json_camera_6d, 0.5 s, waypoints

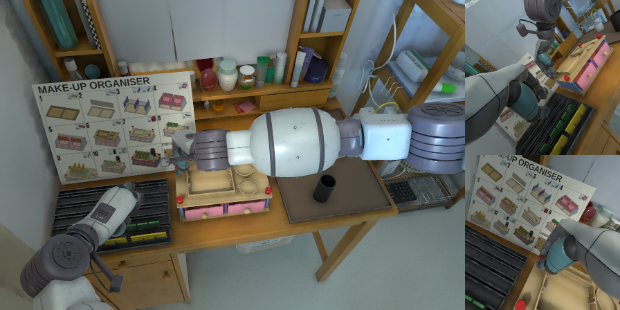R -151 32 912, -28 61 74, -26 -79 55, 2, tips 22 44 153, 24 77 154, 9 56 79. L -249 138 782, -7 22 97, -35 91 -23, 20, tips 21 -38 153, 29 -78 155, 5 -78 154. Base. Camera 1605, 4 -61 -79
{"right": {"position": [-0.151, 0.032, 0.912], "rotation": [-0.925, 0.036, -0.378, -0.256, -0.795, 0.550], "gripper": 0.002, "thumb": [0.022, 0.044, 0.153], "index": [0.024, 0.077, 0.154], "middle": [0.009, 0.056, 0.079]}, "left": {"position": [-0.249, 0.138, 0.782], "rotation": [0.934, 0.357, -0.016, -0.351, 0.908, -0.227], "gripper": 0.020, "thumb": [0.021, -0.038, 0.153], "index": [0.029, -0.078, 0.155], "middle": [0.005, -0.078, 0.154]}, "base": [0.000, 0.000, 0.000]}

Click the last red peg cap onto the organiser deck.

{"right": {"position": [-0.151, 0.032, 0.912], "rotation": [-0.925, 0.036, -0.378, -0.256, -0.795, 0.550], "gripper": 0.000, "thumb": [0.023, 0.056, 0.150], "index": [0.025, 0.068, 0.152], "middle": [0.009, 0.056, 0.079]}, "left": {"position": [-0.249, 0.137, 0.782], "rotation": [0.934, 0.358, -0.014, -0.351, 0.907, -0.231], "gripper": 0.020, "thumb": [0.021, -0.037, 0.153], "index": [0.029, -0.079, 0.155], "middle": [0.005, -0.078, 0.154]}, "base": [0.000, 0.000, 0.000]}
